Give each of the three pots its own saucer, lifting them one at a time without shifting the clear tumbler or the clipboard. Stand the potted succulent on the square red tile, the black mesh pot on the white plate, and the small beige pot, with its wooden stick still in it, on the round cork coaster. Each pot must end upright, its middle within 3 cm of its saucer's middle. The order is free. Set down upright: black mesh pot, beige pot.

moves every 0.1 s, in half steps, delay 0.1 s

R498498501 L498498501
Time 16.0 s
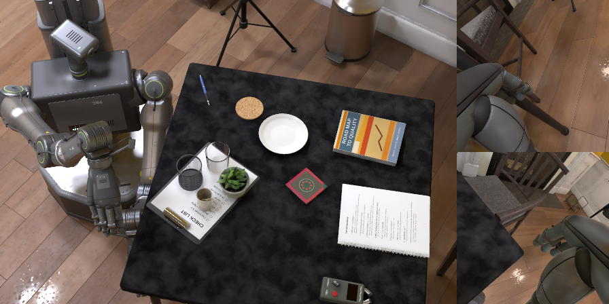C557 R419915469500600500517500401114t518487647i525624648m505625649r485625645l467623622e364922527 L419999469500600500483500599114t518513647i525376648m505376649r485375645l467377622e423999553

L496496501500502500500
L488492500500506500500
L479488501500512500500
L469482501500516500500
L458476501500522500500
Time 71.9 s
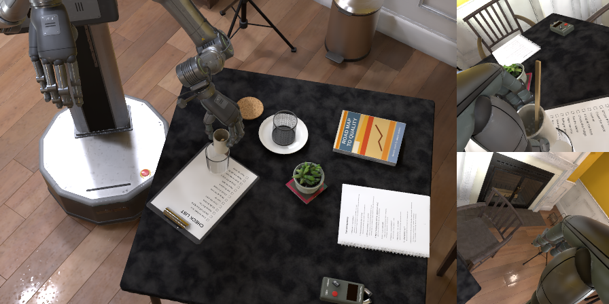C557 R419763469500600500517500401114t518487647i525624648m505625649r485625645l467623622e364770526 L495916532493598484409500540043t518475648i525414650m504414649r485421645l468419630e489910623

L527500575t500483497m501508498
L527502575500498500500
L527504575500494500500
L527506575500492500500
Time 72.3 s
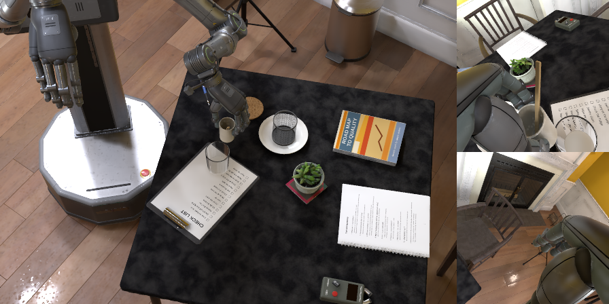C557 R419763469500600500517500401114t518487647i525624648m505625649r485625645l467623622e364770526 L499917544492598484409500542043t517476648i525415650m505414649r485421645l468419630e500903638

L527506575502492499500
L527506575502492499500t502484497i500510498m500507498
L527506575502490499500
L527506575500490500500
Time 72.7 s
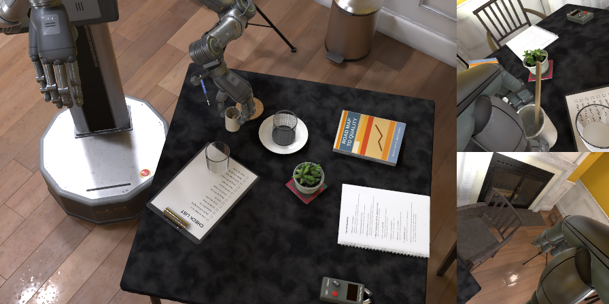C557 R419763469500600500517500401114t518487647i525624648m505625649r485625645l467623622e363770526 L504918555493598484407500538043t517476648i525415650m505414649r485421645l468419630e507894652

L528508577500490500500
L526508578500492500500t502485497
L525508576500492500500
L525506576500490500500
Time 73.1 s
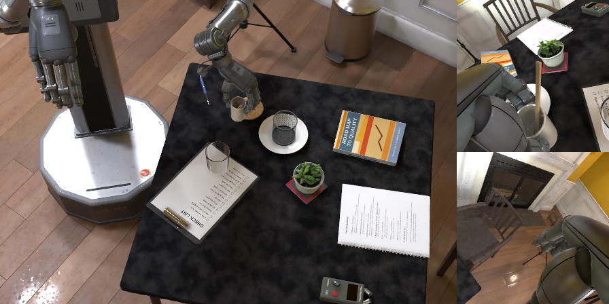C557 R419763469500600500517500401114t518487647i525624648m505625649r485625645l467623622e363770526 L509920567494598484406500533043t518476648i525415650m505415649r485421645l468419630e513882665

L526506573500490500500
L527510570500490500500
L526516569500492500500
L524524563500492500500
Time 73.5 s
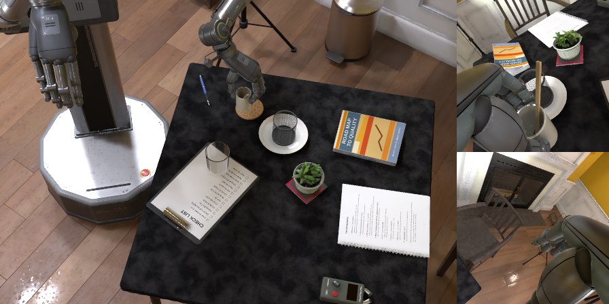C557 R419763469500600500517500401114t518487647i525624648m505625649r485625645l467623622e363770526 L513921578495598483404500528043t518476648i525415650m505415649r485421645l468419630e517868677

L520532556500492500500
L516540546
L514546538502494499500
L510548531
